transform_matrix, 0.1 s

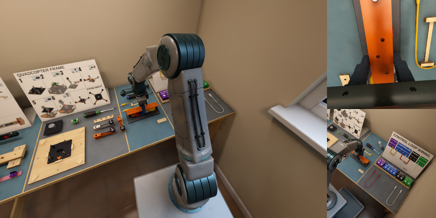R 539 100 63, 1 0 -100, 99 10 1, 41. Base. Camera -2 127 643, 63 -20 -75, -29 -96 0
matrix: -0.101 0.995 0.011 0.539 0.995 0.101 -0.002 0.100 -0.003 0.010 -1.000 0.063; gripper: 0.041
base: 0.000 0.000 0.000

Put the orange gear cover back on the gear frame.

matrix: -0.100 0.995 0.011 0.540 0.995 0.100 -0.002 0.100 -0.003 0.011 -1.000 0.062; gripper: 0.063
